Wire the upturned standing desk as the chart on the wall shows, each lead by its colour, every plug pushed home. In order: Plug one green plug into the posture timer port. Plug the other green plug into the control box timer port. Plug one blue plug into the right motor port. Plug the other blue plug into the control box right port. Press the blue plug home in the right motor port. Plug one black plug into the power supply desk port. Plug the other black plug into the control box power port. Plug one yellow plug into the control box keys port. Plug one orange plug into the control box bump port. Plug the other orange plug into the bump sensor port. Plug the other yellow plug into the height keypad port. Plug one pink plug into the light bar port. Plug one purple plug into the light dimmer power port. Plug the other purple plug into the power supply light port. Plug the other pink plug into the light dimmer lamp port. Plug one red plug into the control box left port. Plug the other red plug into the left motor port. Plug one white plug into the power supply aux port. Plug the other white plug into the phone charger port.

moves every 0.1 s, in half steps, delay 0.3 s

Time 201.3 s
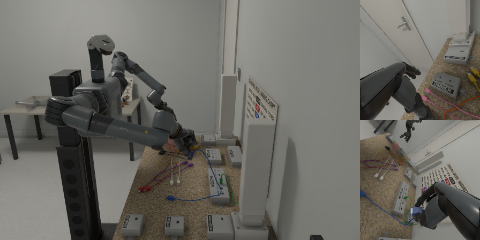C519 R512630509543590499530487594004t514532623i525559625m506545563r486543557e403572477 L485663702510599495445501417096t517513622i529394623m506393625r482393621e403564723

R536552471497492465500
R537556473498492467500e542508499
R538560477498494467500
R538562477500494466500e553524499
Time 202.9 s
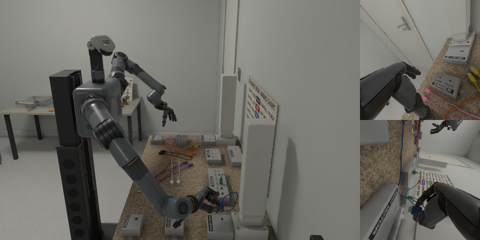C519 R542678490590543507502479598005t518531623i525559625m506545563r486543557e440595481 L485663702510599495445501417096t517513622i529394623m506393625r482393621e403564723

hold
hold
hold
R500500500t502517495m500500501r500500501
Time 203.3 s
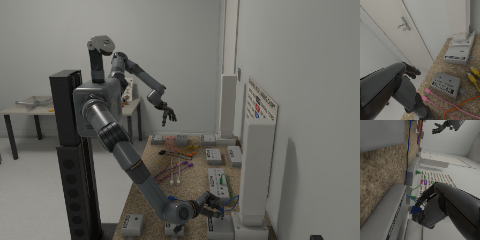C519 R542682490590543507503479598007t520529624i525559625m506545563r486543556e443599483 L485663702510599495445501417096t517513622i529394623m506393625r482393621e403564723

R500502500
R501506502497502499500
R501508502497504497500
R501510502494504496500
R500510500494504496500
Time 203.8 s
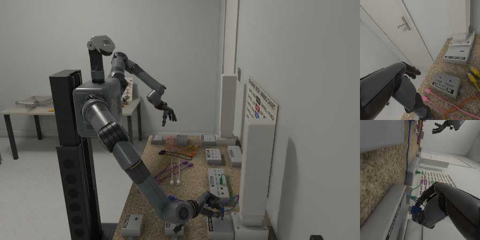C519 R542683490590544507503479598006t520529624i525559625m506545563r486543556e443599483 L485663702510599495445501417096t517513622i529394623m506393625r482393621e403564723

R503508501497504497500
R503506501497504499500
R501502502497502499500
Rt502517495
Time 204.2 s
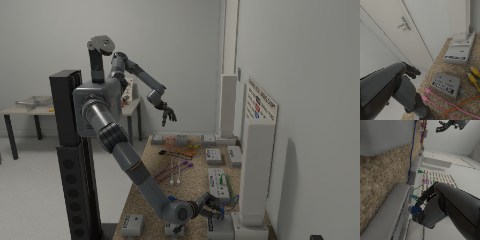C519 R542684490591541503505482598006t519529624i525559625m506545563r486543557e443599483 L485663702510599495445501417096t517513622i529394623m506393625r482393621e403564723

hold
hold
hold
R499502503499502498500
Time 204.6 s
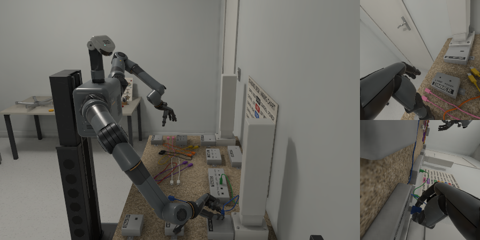C519 R543685490591541501506484598006t519529624i525559625m506545563r486543557e443600483 L485663702510599495445501417096t517513622i529394623m506393625r482393621e403564723

R498502505497504499500
R499504503
hold
R500504500
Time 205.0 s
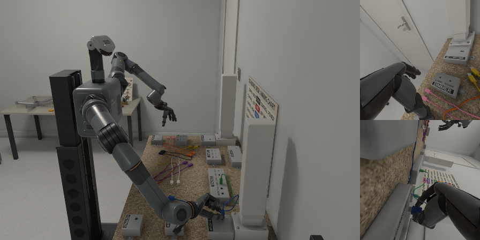C519 R543685490592540500507484598006t518530624i525559625m506545563r486543557e443600483 L485663702510599495445501417096t517513622i529394623m506393625r482393621e403564723

R498506501
R497506499t502517495i499486495
R499508498
R499508498501500502500
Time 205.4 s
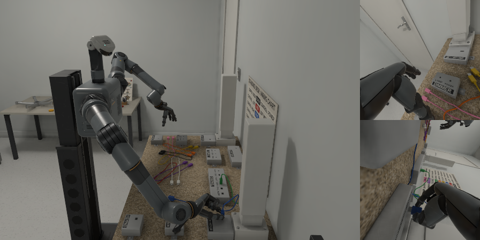C519 R543686490592540499508485599006t518530624i525559625m506545563r486543557e442600483 L485663702510599495445501417096t517513622i529394623m506393625r482393621e403564723

R499510496500500504500t503519494i498481492
R500510496t505522492i498477490
R500512496t506525490i498474487
R500514494500502504500t507528488i498471485
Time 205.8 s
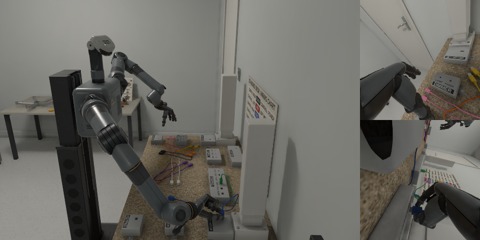C519 R542687491592540499508485599005t517531623i525560625m506545563r486543557e443600483 L485663702510599495445501417096t517513622i529394623m506393625r482393621e403564723

R499516492t507530487i497468483
R499516492500500504500t508530486i497466481
R501518491
R501518491t510529487
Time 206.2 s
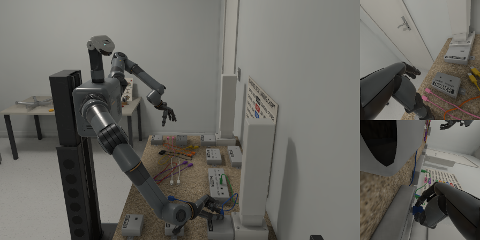C519 R542687491591541499508485599004t515533623i525560625m506545563r486543557e443601483 L485663702510599495445501417096t517513622i529394623m506393625r482393621e403564723

R500520489500502504500
hold
Rt512528487
hold
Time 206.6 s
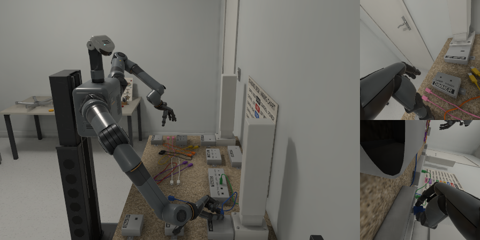C519 R542688491591542500508484598002t512535621i525561625m506545563r486543557e444602484 L484663702510599495445501417096t517513622i529394623m506393625r482393621e403564723

hold
R501516487t513527488
R501516485501500504500
R500516483503500503500
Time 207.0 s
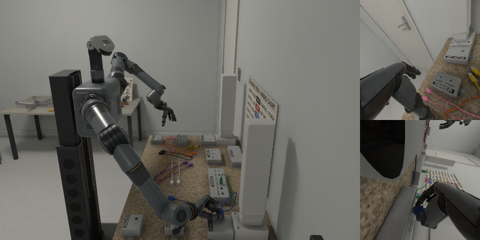C519 R542689491590543499508484598001t512535621i525561625m506545563r486543557e444602484 L484663702510599495445501417096t517513622i529394623m506393625r482393621e403564723

R501516480503502503500
R501518480503502503500
R500518478t513527488i498464480
R501520480t506528487
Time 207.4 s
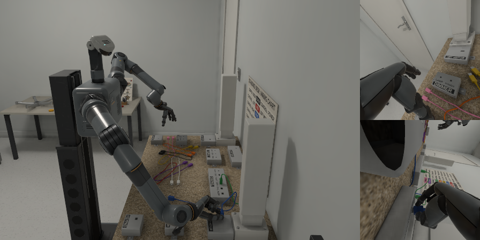C519 R542688491590543501508482598002t513535621i525562625m506545563r486543557e444602484 L485663702510599495445501417096t517513622i529394623m506393625r482393621e403564723

R502520482499502503500
hold
hold
hold
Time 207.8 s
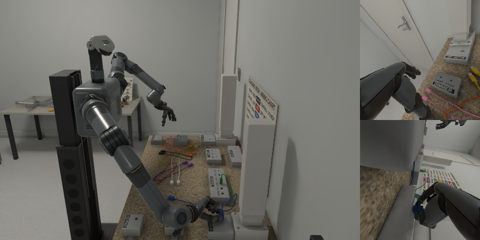C519 R542689490590543502508480598002t516535622i525563625m506545563r486543557e444604484 L484663702510599495445501417096t517513622i529394623m506393625r482393621e403564723

R500510489
R502506493
R503502497
R504496499
R504494499
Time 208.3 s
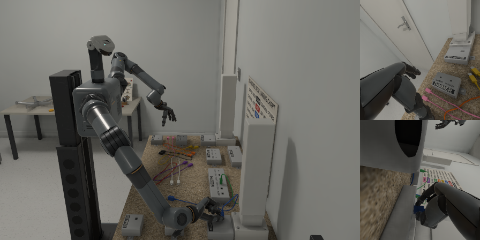C519 R542689490590543502508479597002t513536621i525563625m506545563r486543557e444604485 L485663702510599495445501417096t517513622i529394623m506393625r482393621e403564723

R503494497
R504494499 L498500501
hold
Rt508528487i497465481
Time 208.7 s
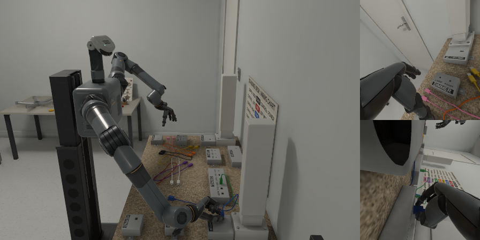C519 R542689490590544501509479597002t514535622i525562625m506545563r486543557e444603484 L485663702510599495445501417096t517513622i529394623m506393625r482393621e403564723

hold
Rt506522491i498473487
R503498497t501508498i499490497
R503500497t499500500i500501500
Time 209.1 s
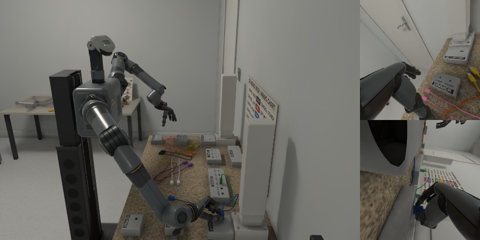C519 R542689490590545501509480598002t514535622i525562625m506545563r486543557e444602484 L485663702510599495445501417096t517513622i529394623m506393625r482393621e403564723

Rt499499500i500501500
R501500497t500499500i500502500 L502500499
Rt500498500i500501500
Rt501495500i501504500m500499502r500499501
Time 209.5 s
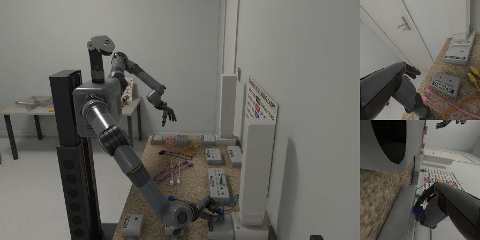C519 R543689490590544501509480598004t514533622i525563625m506545563r486543557e444603484 L485663702510599495445501417096t517513622i529394623m506393625r482393621e402564723

Rt502494500i500503499m500499505r500499505
Rt502495501m500500506r500499505
R498498501t502500501i500498500m500500506r500499505
R487492501m500500506r500499505
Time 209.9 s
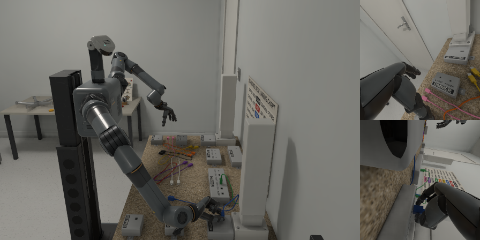C519 R543689490590544501509480598007t514531622i525566626m506545563r486543557e444603484 L485663702510599495445501417096t517513622i529394623m506393625r482393621e403564723

R474484504t501501501m500499505r500499504
R461468509501500502500r500499503e471454479
R454454515501500504500
R459452520502502516500
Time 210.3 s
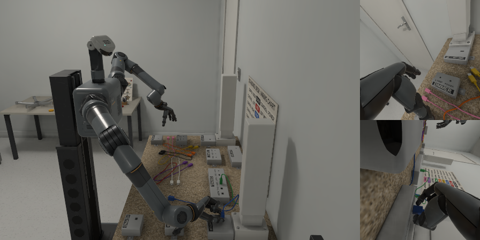C519 R542688490590544501509480598011t516527623i525566625m506544572r487541563e443601483 L485663702510599495445501417096t517513622i529394623m506393625r482393621e403564723

R466460522503504529500
R476468520502504533500
R481476518502504533500
R483480517503504535500
